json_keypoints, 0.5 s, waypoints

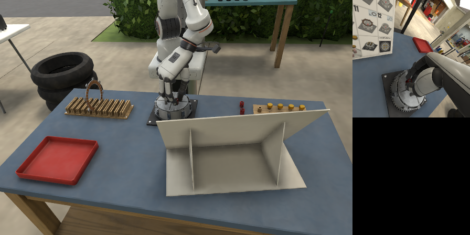R 548 131 93, 0 -1 -100, 70 -71 0, 8, tips 22 52 176, 34 82 178, 9 80 178, -14 60 80, -31 59 72. Base. Camera 1304 316 636, -75 -19 -64, -19 98 -7
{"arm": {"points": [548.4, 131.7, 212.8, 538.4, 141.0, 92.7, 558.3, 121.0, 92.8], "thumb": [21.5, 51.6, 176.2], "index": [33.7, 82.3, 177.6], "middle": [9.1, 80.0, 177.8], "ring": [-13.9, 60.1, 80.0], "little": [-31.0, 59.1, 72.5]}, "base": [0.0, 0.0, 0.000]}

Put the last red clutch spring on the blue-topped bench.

{"arm": {"points": [548.2, 131.5, 236.3, 541.2, 138.0, 116.3, 555.3, 123.8, 116.4], "thumb": [23.3, 60.7, 173.2], "index": [32.7, 77.4, 175.5], "middle": [8.9, 75.7, 176.6], "ring": [-14.1, 60.6, 79.9], "little": [-30.3, 58.5, 72.3]}}
